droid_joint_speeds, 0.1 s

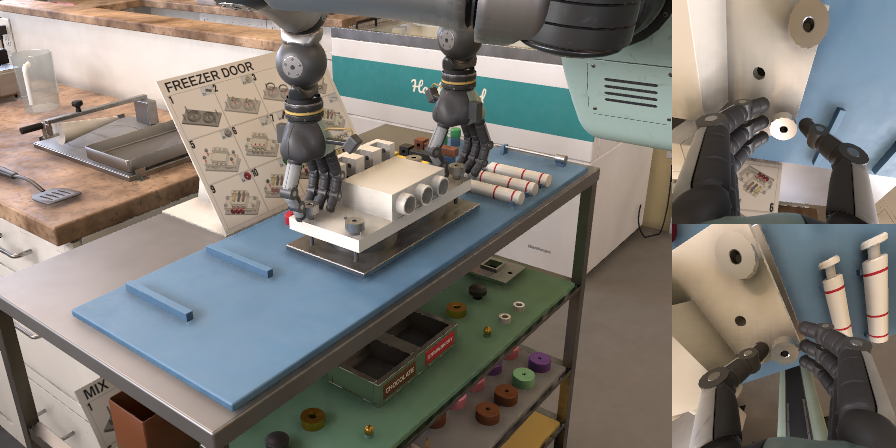R joints 111 28 -129 118 -57 3 -77, 447 -150 96, 0 0 -100, -33 -95 0, 35, tips 0 -27 145, 23 25 146, 0 26 147, -23 25 147. L joints 97 27 -111 95 -71 5 75, 540 139 98, 0 0 -100, -12 99 0, 35, tips 0 27 145, 23 -25 146, 0 -26 147, -23 -25 146. Torso joints 853. Base. Camera -230 930 566, 61 -67 -42, -75 -66 -4

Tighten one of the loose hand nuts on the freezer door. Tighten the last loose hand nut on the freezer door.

[-0.10, 0.09, 0.18, -0.01, -0.17, -0.03, -2.28, 0.72, 0.000, 0.000, 0.000, 0.000, 0.000, 0.000, 0.000, 0.000, 0.000, 0.000, 0.000, 0.000, -0.02, 0.00, 0.05, -0.03, -0.04, 0.00, 2.20, 0.73, 0.000, 0.000, 0.000, 0.000, 0.000, 0.000, 0.000, 0.000, 0.000, 0.000, 0.000, 0.000, -0.007, 0.000, 0.000, 0.00]
